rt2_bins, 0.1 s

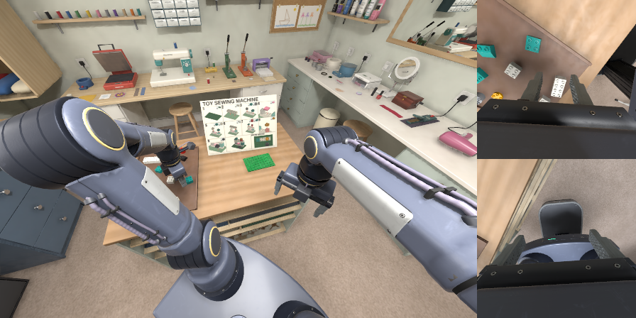R 307 29 263, 0 0 -100, 0 -100 0, 110. L 210 462 126, 0 -1 -100, -32 -95 1, 46. Base. Camera 35 46 691, 54 37 -75, 57 -82 0

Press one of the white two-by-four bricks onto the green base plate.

0 128 128 128 128 128 128 0 115 130 120 127 128 122 147 128 128 128
